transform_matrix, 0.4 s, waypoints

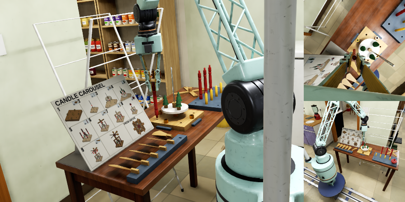R 520 -490 194, 0 0 -100, -95 -30 0, 16. Base. Camera -14 801 579, 37 -87 -31, -93 -36 -11
matrix: 0.302 -0.953 -0.004 0.520 -0.953 -0.302 0.004 -0.490 -0.006 0.003 -1.000 0.194; gripper: 0.016
base: 0.000 0.000 0.000

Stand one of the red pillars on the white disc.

matrix: 0.302 -0.953 -0.004 0.520 -0.953 -0.302 0.005 -0.491 -0.006 0.003 -1.000 0.184; gripper: 0.000
